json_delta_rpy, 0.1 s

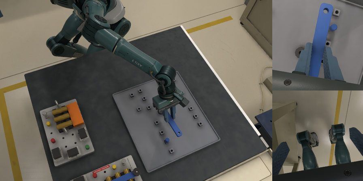R 416 -29 228, 0 0 -100, 0 -100 0, 110. L 114 825 108, 7 38 -92, 98 -20 -1, 21. Base. Camera 516 1039 1034, -35 -37 -86, -77 63 4

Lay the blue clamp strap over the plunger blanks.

{"left": {"position": {"x": 12.5, "y": -11.3, "z": 0.8}, "rotation": {"roll": -0.2, "pitch": 0.2, "yaw": -0.2}, "grip": 0.00}}
